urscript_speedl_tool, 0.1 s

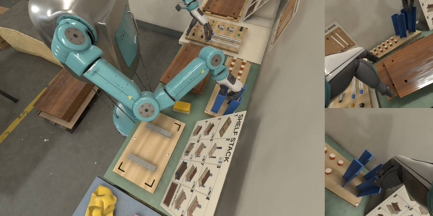R 238 628 372, 0 100 0, 90 0 -45, 0, tips 15 38 124, 21 52 125, 4 52 125. L 153 648 764, -10 97 -22, -90 1 44, 96, tips 15 12 123, 21 -106 124, 4 -106 125. Base. Camera 808, -6 89 45, 100 6 0

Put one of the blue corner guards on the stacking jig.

speedl(in_tool([0.000, 0.000, -0.020, 0.00, 0.00, 0.00]), a=5) # right
rq_move(255) # right
set_thumb([0.000, 0.000, 0.000]) # right
set_index([0.000, 0.000, 0.000]) # right
set_middle([0.000, 0.000, 0.000]) # right
speedl(in_tool([0.000, 0.000, 0.000, 0.00, 0.00, 0.00]), a=5) # left
rq_move(0) # left
set_thumb([0.000, 0.000, 0.000]) # left
set_index([0.000, 0.000, 0.000]) # left
set_middle([0.000, 0.000, 0.000]) # left
set_base([0.000, 0.000, 0.00])
